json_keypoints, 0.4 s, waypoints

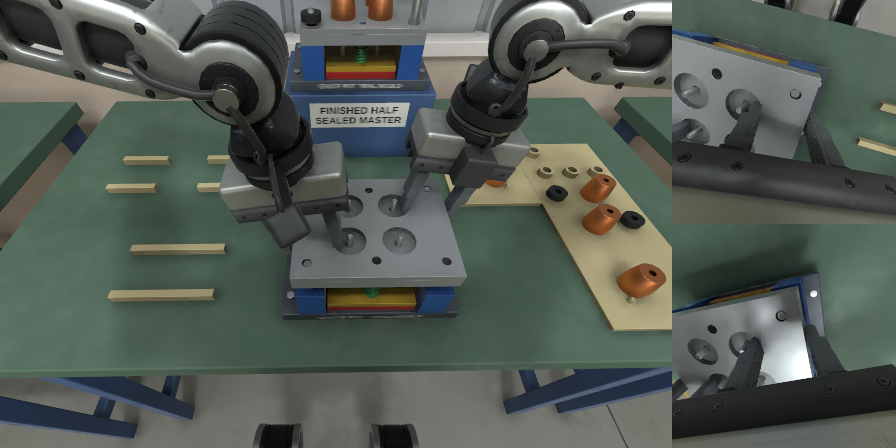R 386 -121 115, 0 17 -99, 1 -99 -17, 49. L 328 29 116, 0 -17 -99, -1 99 -17, 49. Base. Head 0 52. Camera 116 -1 420, 62 0 -79, 0 -100 0
{"right": {"points": [386.2, -140.9, 233.3, 385.6, -87.0, 120.7, 386.4, -155.1, 109.2]}, "left": {"points": [327.9, 49.8, 234.0, 327.6, 63.4, 109.9, 328.6, -4.7, 121.7]}, "base": [0.0, 0.0, 0.000], "head": [0.001, 0.907]}

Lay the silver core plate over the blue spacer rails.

{"right": {"points": [384.1, -142.4, 234.0, 383.9, -92.5, 120.9, 384.5, -150.7, 110.7]}, "left": {"points": [325.6, 50.0, 235.4, 326.2, 56.3, 112.0, 326.8, -1.8, 123.2]}, "head": [0.000, 0.906]}
